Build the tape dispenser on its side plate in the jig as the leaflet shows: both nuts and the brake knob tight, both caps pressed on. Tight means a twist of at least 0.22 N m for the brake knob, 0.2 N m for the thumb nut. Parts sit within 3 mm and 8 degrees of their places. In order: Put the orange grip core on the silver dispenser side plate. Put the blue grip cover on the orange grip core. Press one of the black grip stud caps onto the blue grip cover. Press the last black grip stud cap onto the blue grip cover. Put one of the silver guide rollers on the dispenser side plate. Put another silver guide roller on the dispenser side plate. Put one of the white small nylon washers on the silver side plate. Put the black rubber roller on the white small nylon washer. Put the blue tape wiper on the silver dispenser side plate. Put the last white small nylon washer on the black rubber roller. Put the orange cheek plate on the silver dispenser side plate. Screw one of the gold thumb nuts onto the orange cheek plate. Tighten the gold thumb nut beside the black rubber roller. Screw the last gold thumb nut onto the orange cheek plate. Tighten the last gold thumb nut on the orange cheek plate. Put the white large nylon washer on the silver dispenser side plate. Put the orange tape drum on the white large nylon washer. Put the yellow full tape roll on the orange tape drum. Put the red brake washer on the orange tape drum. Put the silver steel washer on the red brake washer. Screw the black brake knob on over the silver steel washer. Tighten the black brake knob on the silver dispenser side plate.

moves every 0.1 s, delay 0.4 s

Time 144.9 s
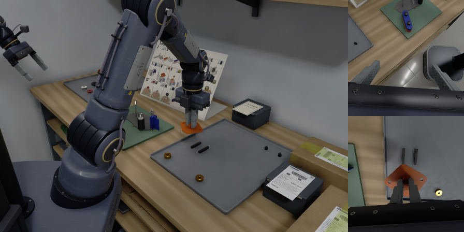C528 R511623464499600500583500444011e486517407 L364597519557582496493500400110e315532446

R474496524500470500500
R473497524500470500500
R474497524501470500500
R474496524501471500500e505508518
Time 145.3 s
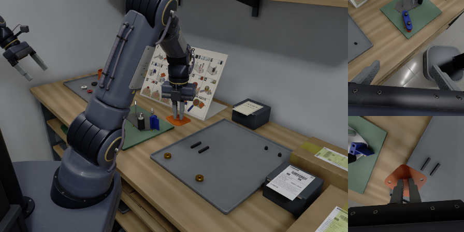C528 R501622475500600500599500484011e487518412 L364597519557582496493500400110e315532446

R474496524500470500500
R473496525500470500500
R472497526500470500500
R473498524500472500500
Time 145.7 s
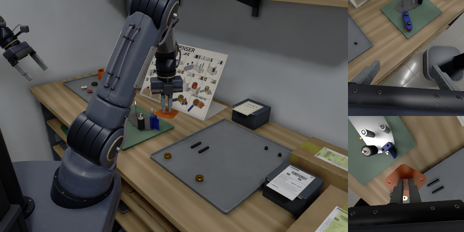C528 R488620487500600500595500532011e489521418 L363597519557582496493500400110e315532446

R475499522501474500500
R481501518501479501500
R486504514500484500500
R492508507500491500500
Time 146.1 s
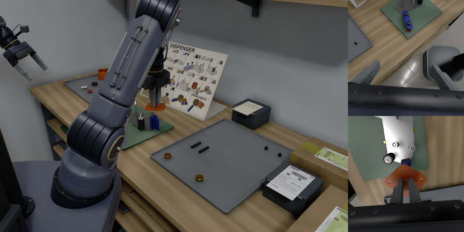C528 R477619498500600499573500568011e489525428 L363597519557582496493500400110e315532446

R496511502
R500511500
R500509500
R500507500
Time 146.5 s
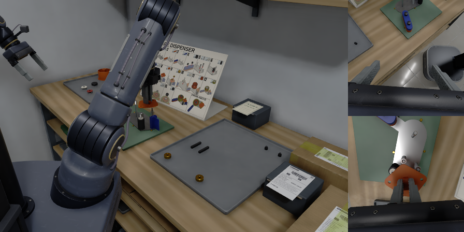C528 R472621503500600499558500581011e489528434 L363597519557582496493500400110e315532446

R500504499
hold
hold
hold
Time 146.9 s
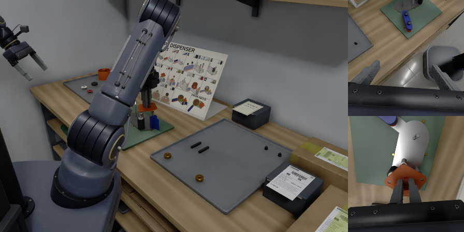C528 R472626503500600500558500581011e489529436 L363597519557582496493500400110e315532446

R500500499
R500501499
R499503499
R499504499
R499503499
R499503499
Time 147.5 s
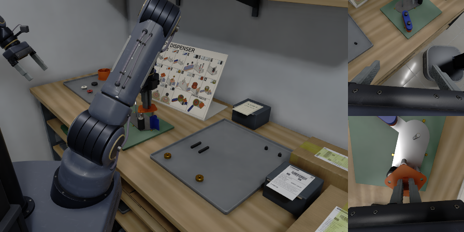C528 R472626503500600500558500581011e489529437 L363597519557582496493500400110e315532446

R499502499
R500502499
hold
R501501499
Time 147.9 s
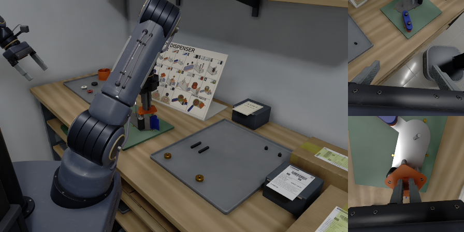C528 R472628503500600500558500581011e489530437 L363597519557582496493500400110e315532446

R501502499
hold
hold
hold
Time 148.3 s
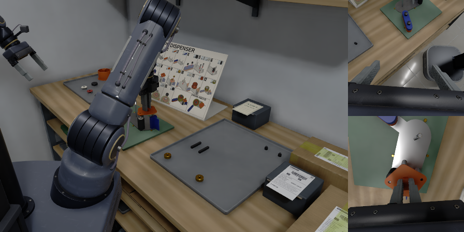C528 R472629503500600500558500581011e489530438 L363597519557582496493500400110e315532446

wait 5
R502501499
hold
hold
hold
hold
R500500499
R500501500
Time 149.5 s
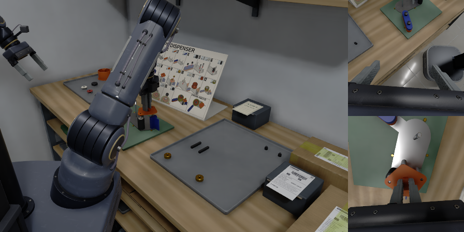C528 R472629503500600500558500581011e490530438 L363597519557582496493500400110e315532446

R500503500
R500503499
R500503499
R500502499
R500502499
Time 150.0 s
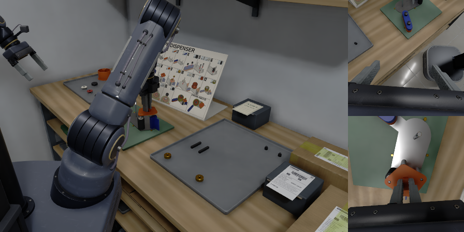C528 R472630503500600500558500581011e490531438 L363597519557582496493500400110e315532446

R500503499
R500503499
R500502499
hold
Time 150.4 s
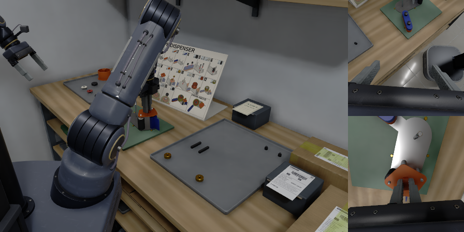C528 R472631503500600500558500581011e490531439 L363597519557582496493500400110e315532446

hold
hold
R500499499500499500514
R500499499500499500513
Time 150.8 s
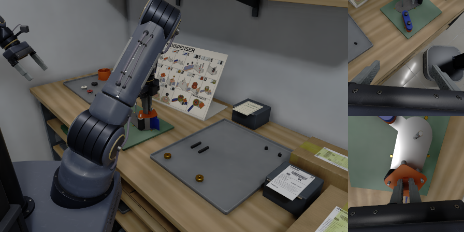C528 R472632503500600500558500581011e490531439 L363597519557582496493500400110e315532446

R500499499500500500500
hold
hold
hold
R500498499
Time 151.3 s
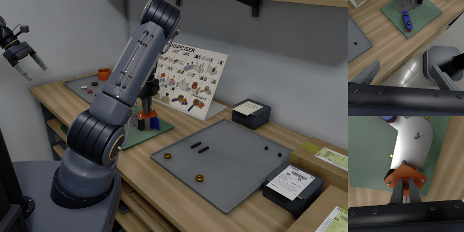C528 R472632503500600500558500582022e490531439 L363597519557582496493500400110e315532446

R500496499
R500492499
R499488498
R500485495500497500500
R504485489500494500500
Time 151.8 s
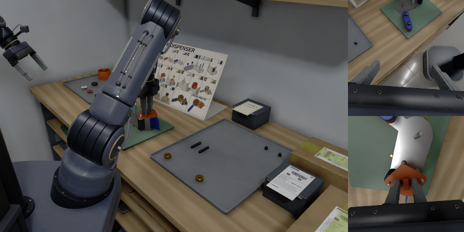C528 R472632503500600500558500581024e490531439 L363597519557582496493500400110e315532446

R508487481500491500500
R511490473500487500500
R513493469500483500503
R516496467500482500500
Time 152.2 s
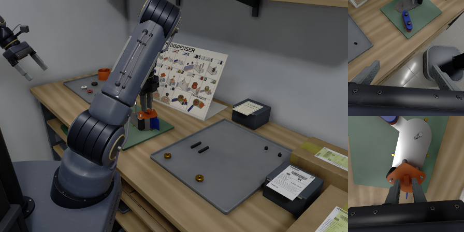C528 R473626501500600500555500584024e490529435 L363597519557582496493500400110e315532446

R517497466500482500507
R515499466500482500500
R514501466500482500504
R514501466500482500500
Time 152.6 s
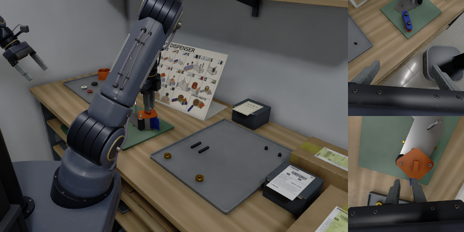C528 R477624491500600500538500593024e491524423 L363597519557582496493500400110e315532446

R514502466499482500503
R514503464499482500500
R514506464500482500503
R513509466500483500500
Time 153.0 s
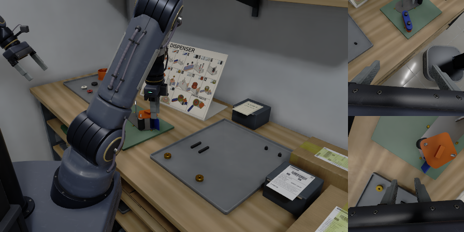C528 R484624475500600500509500600035e489519411 L363597519557582496493500400110e315532446

R511514470500485500500
R510521475500488500500
R508526480500491500500
R506528486500493500500
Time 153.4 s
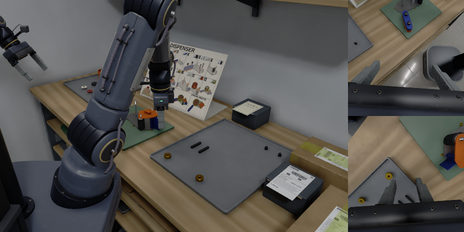C528 R489626462500600500486500599041e485516402 L363597519557582496493500400110e315532446

R504525491500496500504
R501520495
R500515498
R500514499
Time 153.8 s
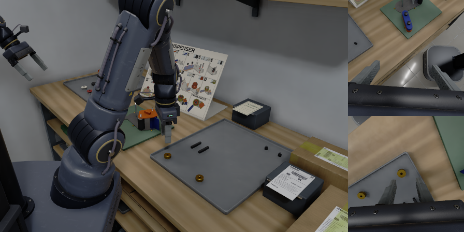C528 R493636452500600500470500595041e487517403 L363597519557582496493500400110e315532446

R500513500500500499504
R500511500500500499497
R499508500
R500506499
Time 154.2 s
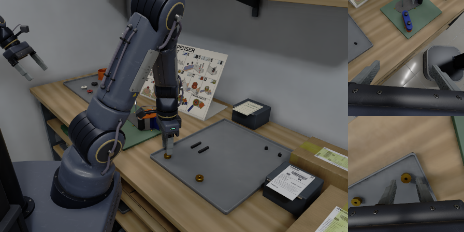C528 R493644451500600500468500595045e492520408 L363597519557582496493500400110e315532446

hold
R500501499
hold
hold
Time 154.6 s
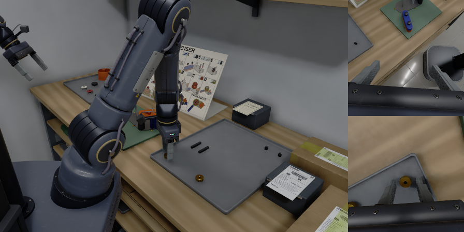C528 R493648452500600500468500595042e494522411 L363597519557582496493500400110e315532446

R499500499500500500492
R499501499500500500470
hold
R500500499
hold
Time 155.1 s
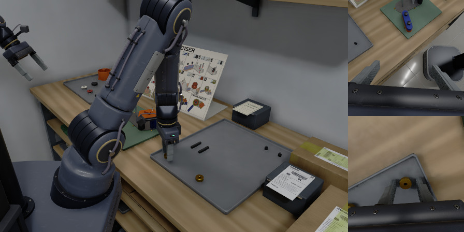C528 R493649452500600500468501595042e495522412 L363597519557582496493500400110e315532446

hold
hold
hold
hold
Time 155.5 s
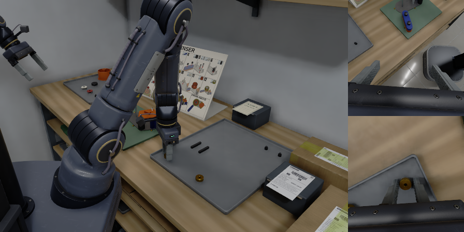C528 R493649452500600500468501595024e495523412 L363597519557582496493500400110e315532446

R500496499
R500492499
R500486499
R500481500
R499476503500498501500
R497473506500496501500
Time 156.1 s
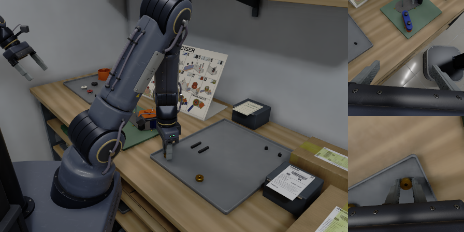C528 R493647451500600500468501595024e494522411 L364597519557582496493500400110e315532446

R494474510500492500500
R490474514500489500500
R487473519500485500500
R485473523500482500500
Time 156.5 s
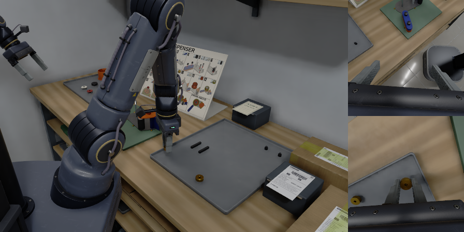C528 R492637453500600500465500594024e489518405 L363597519557582496493500400110e315532446

R483477524500482500500
R482482526500482500500
R481487528500481500500
R481492528501481501500e513510520
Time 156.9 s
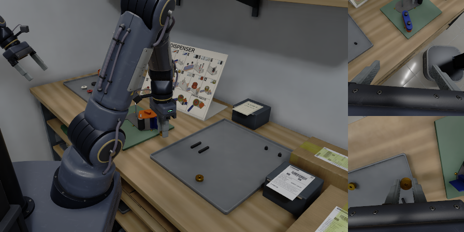C528 R487626462500600499445501583024e486516402 L363597519557582496493500400110e315532446

R480496528501481501500
R481498528500482500500
R481497529500481500500
R482497529501481500500
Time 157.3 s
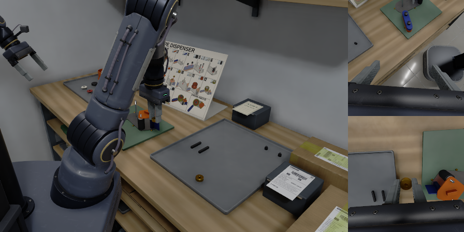C528 R480622472500600500426500568024e489519408 L363597519557582496493500400110e315532446

R482497528501482500500
R483499526500484500500
R485501522500486500500
R488503516501489500500
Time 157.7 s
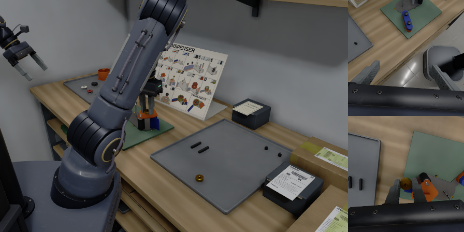C528 R472621486500600500409500542024e493524420 L363597519557582496493500400110e315532446

R493506509501493500500
R497509503
R500511500500499500500
R501509500
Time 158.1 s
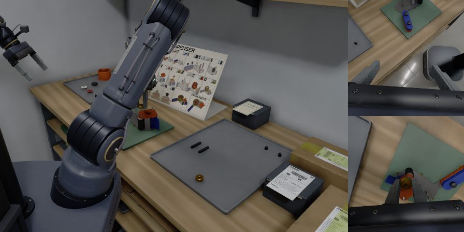C528 R466621494500600500403500526024e494529430 L363597519557582496493500400110e315532446

R501506500
R501504500
hold
R500500499
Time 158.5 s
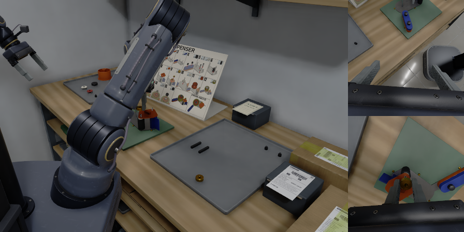C528 R466626496500600500403500523024e495531432 L363597519557582496493500400110e315532446

hold
hold
R500500499
R500501499
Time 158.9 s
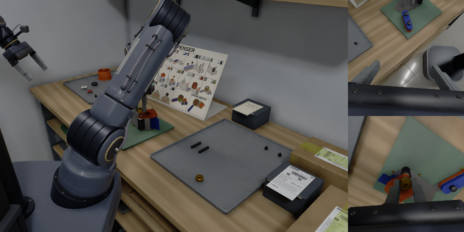C528 R466627496500600500403500523024e495531433 L363597519557582496493500400110e315532446

R500503499
R500504499
R500504499
R500503499
R500502499
R500501499
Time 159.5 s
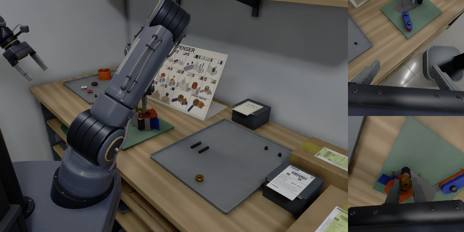C528 R466628496500600500403500523024e495532434 L363597519557582496493500400110e315532446

R500501499
R500501499
R500501499
R500501499
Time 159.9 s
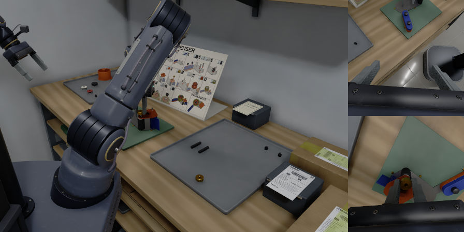C528 R466629496500600500403500523024e496532434 L363597519557582496493500400110e315532446

hold
hold
hold
hold
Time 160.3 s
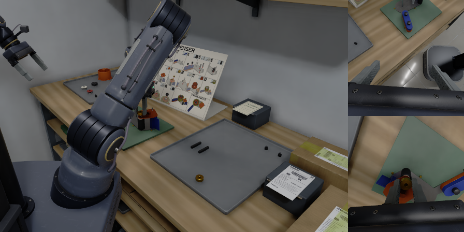C528 R466630496500600500403500523024e496532434 L363597519557582496493500400110e315532446

R500500499
R500501499
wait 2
R500500499
hold
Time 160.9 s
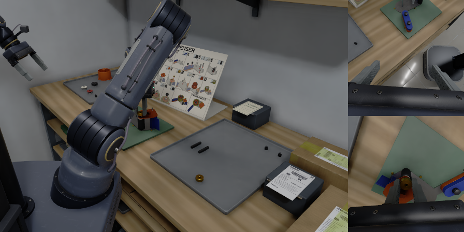C528 R466631496500600500403500523024e496533435 L363597519557582496493500400110e315532446

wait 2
R500499500500507500500
R500499500500516500500
R500499499500526500500
R499499499500532500500
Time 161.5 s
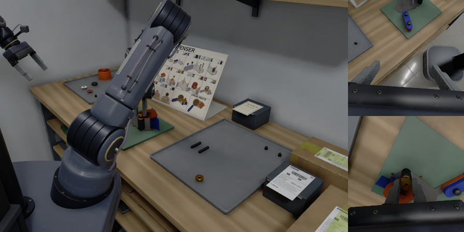C528 R466631496500600500403500523024e496533435 L363597519557582496493500400110e315532446

R499499499500536500500
R499499499500536500500
R499499500500535500500
R499499500500536500500
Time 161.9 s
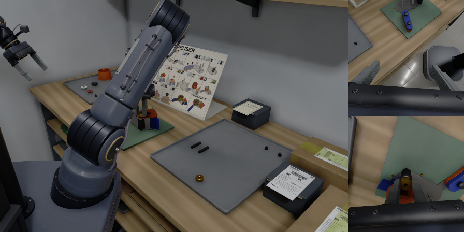C528 R466631496500600500416500554024e494531435 L363597519557582496493500400110e315532446

R499499500500536500500
R500499500500536500500
R500499500500536500500
R500499500500536500500
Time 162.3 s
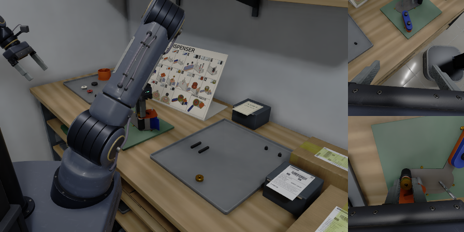C528 R466631496500600500448500585024e491529435 L364597519557582496493500400110e315532446

R500499500500537500500
R500499500500536500500
R500499500500536500500
R500499500500536500500
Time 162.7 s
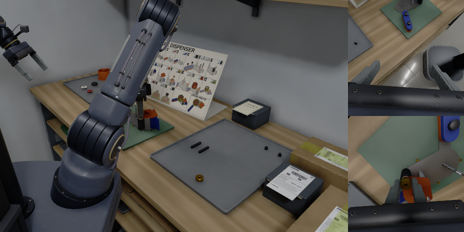C528 R466631496500600500498500600024e488528435 L363597519557582496493500400110e315532446

R500499501500536500500
R500499501500536500500
R500499501500537500500
R500500500500535500500
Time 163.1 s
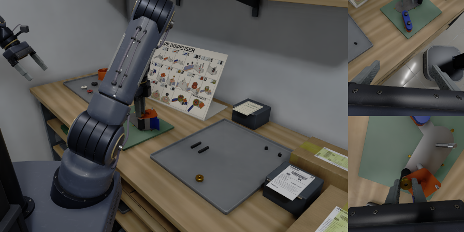C528 R466631496500600500554500584024e484526436 L363597519557582496493500400110e315532446

R500500500501528500500
R500500500501521500500
R500500500500511500500
hold
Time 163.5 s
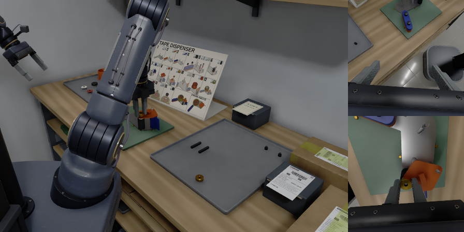C528 R466631496500600499586500552024e481525436 L363597519557582496493500400110e315532446

hold
R500499500501506500500
R500500500501514500500
R500500500501524500500
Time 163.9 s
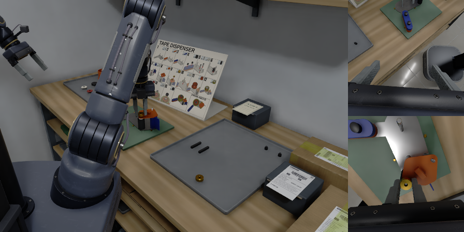C528 R466631496500600499596500528024e480525436 L363597519557582496493500400110e315532446

R500500500500530500500e497500501
R499500499500532500500e497499501
R499500499501533500500
R499500499501534500500
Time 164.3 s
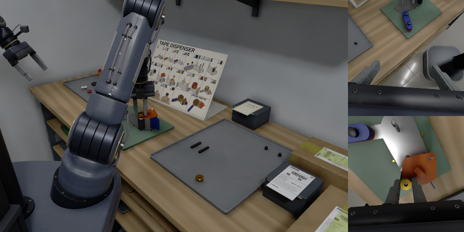C528 R466631496500600500600500509024e479524436 L363597519557582496493500400110e315532446

R500500500500534500500
R500500500500534500500
R500500500500533500500
R500500500500533500500
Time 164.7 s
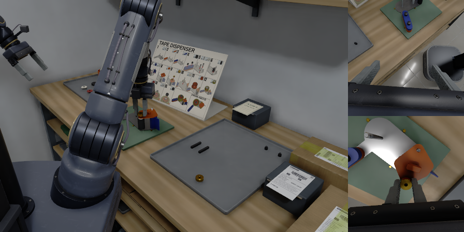C528 R466631496500600500595500468024e477523436 L363597519557582496493500400110e315532446

R500500499501533500500
R501500499501533500500
R501500499500533500500
R501499499500534500500
